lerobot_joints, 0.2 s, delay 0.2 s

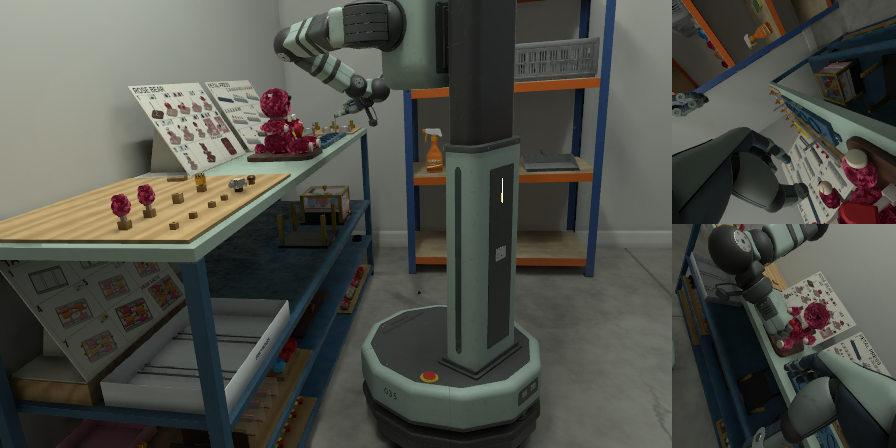R joints 147 72 39 131 45 -15 -87, 386 -215 971, 0 0 -100, 51 86 0, 81, tips 12 -11 103, 18 89 104, 4 89 105, -11 90 102. L joints 90 5 52 122 -20 102 -151, 447 -16 910, 81 47 -34, -50 87 0, 18, tips 13 -18 105, 13 -61 106, 6 -37 62, -8 -34 56. Torso joints 709. Base. Camera -817 1082 1026, 74 -61 -28, -65 -75 -7
{"right_j1.pos": 146.8, "right_j2.pos": 72.3, "right_j3.pos": 39.4, "right_j4.pos": 131.4, "right_j5.pos": 45.2, "right_j6.pos": -15.4, "right_j7.pos": -86.7, "right_grip.pos": 100, "right_thumb_x.pos": 12.1, "right_thumb_y.pos": -10.6, "right_thumb_z.pos": 102.8, "right_index_x.pos": 17.6, "right_index_y.pos": 89.3, "right_index_z.pos": 104.1, "right_middle_x.pos": 3.6, "right_middle_y.pos": 89.4, "right_middle_z.pos": 104.9, "right_ring_x.pos": -10.8, "right_ring_y.pos": 90.2, "right_ring_z.pos": 102.0, "left_j1.pos": 90.4, "left_j2.pos": 5.4, "left_j3.pos": 51.8, "left_j4.pos": 122.4, "left_j5.pos": -20.3, "left_j6.pos": 102.1, "left_j7.pos": -150.6, "left_grip.pos": 22, "left_thumb_x.pos": 12.7, "left_thumb_y.pos": -18.3, "left_thumb_z.pos": 104.6, "left_index_x.pos": 13.2, "left_index_y.pos": -60.9, "left_index_z.pos": 105.9, "left_middle_x.pos": 5.6, "left_middle_y.pos": -36.8, "left_middle_z.pos": 61.9, "left_ring_x.pos": -8.3, "left_ring_y.pos": -33.6, "left_ring_z.pos": 55.6, "t1.pos": 708.7, "forward.pos": 0.0, "left.pos": 0.0, "turn_left.pos": 0.0}

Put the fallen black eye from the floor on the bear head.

{"right_j1.pos": 147.1, "right_j2.pos": 72.8, "right_j3.pos": 39.4, "right_j4.pos": 131.6, "right_j5.pos": 45.6, "right_j6.pos": -15.4, "right_j7.pos": -86.8, "right_grip.pos": 100, "right_thumb_x.pos": 12.6, "right_thumb_y.pos": -9.7, "right_thumb_z.pos": 103.4, "right_index_x.pos": 17.6, "right_index_y.pos": 88.6, "right_index_z.pos": 104.0, "right_middle_x.pos": 3.7, "right_middle_y.pos": 89.5, "right_middle_z.pos": 105.4, "right_ring_x.pos": -10.7, "right_ring_y.pos": 90.3, "right_ring_z.pos": 101.8, "left_j1.pos": 90.4, "left_j2.pos": 5.2, "left_j3.pos": 51.8, "left_j4.pos": 122.5, "left_j5.pos": -20.3, "left_j6.pos": 102.4, "left_j7.pos": -150.6, "left_grip.pos": 22, "left_thumb_x.pos": 12.8, "left_thumb_y.pos": -18.2, "left_thumb_z.pos": 104.6, "left_index_x.pos": 13.2, "left_index_y.pos": -60.9, "left_index_z.pos": 105.8, "left_middle_x.pos": 5.6, "left_middle_y.pos": -36.9, "left_middle_z.pos": 61.8, "left_ring_x.pos": -8.3, "left_ring_y.pos": -33.6, "left_ring_z.pos": 55.7, "t1.pos": 708.7, "forward.pos": 48.6, "left.pos": -88.3, "turn_left.pos": -9.8}
